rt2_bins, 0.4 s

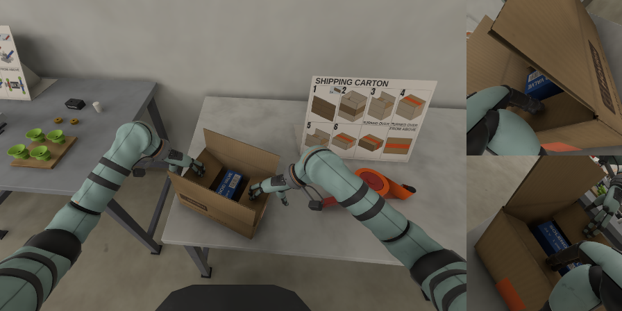R 396 -106 85, -2 -3 -100, 21 98 -3, 81, tips 13 -11 103, 17 91 103, 3 92 104. L 486 153 85, 3 3 -100, -12 99 2, 81, tips 13 11 103, 18 -89 104, 5 -93 104. Base. Head 0 45. Camera 120 0 620, 64 0 -77, 0 -100 0

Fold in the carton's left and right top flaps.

0 122 117 130 81 152 124 0 128 128 128 128 127 128 128 127 128 134 139 128 175 105 125 0 128 128 128 128 128 128 128 130 129 128 128 128 128 128
